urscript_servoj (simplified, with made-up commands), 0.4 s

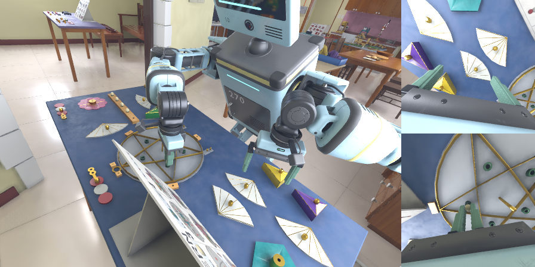R joints 125 0 -94 69 -86 87 -95, 544 57 35, 0 0 -100, -27 -96 0, 12. L joints 130 72 -84 132 -79 98 -84, 381 308 108, 0 0 -100, 57 -82 0, 110. Torso joints 332. Base. Camera 811 449 495, -58 -57 -58, -76 63 14
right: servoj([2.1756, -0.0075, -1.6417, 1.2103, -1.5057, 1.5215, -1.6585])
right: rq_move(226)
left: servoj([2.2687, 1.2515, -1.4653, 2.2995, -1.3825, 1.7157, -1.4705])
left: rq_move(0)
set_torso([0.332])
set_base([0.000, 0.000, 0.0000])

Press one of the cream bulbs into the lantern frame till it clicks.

right: servoj([2.1669, -0.0081, -1.6465, 1.2119, -1.5103, 1.5135, -1.6573])
right: rq_move(255)
left: servoj([2.2687, 1.2523, -1.4651, 2.2996, -1.3824, 1.7156, -1.4714])
